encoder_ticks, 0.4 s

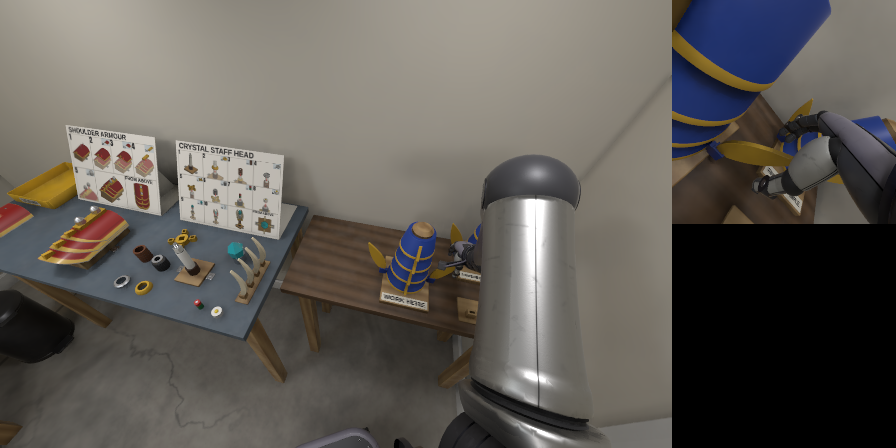R joints 124 25 -32 101 -37 27 35, 452 -468 136, 5 -6 -100, 89 -46 7, 60, tips 13 2 104, 20 75 105, 5 76 105, -8 34 55. Torso joints 832. Base. Head -15 46. Camera 129 -23 746, 67 -18 -72, -26 -97 0
3454,2333,1680,3193,1624,2359,2442,60,13,2,104,20,75,105,5,76,105,-8,34,55,832,0,0,2048,1877,2571

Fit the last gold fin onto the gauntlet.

3536,2328,1657,3228,1581,2322,2452,60,13,3,105,20,75,105,5,76,105,-8,34,54,832,0,0,2048,1877,2571
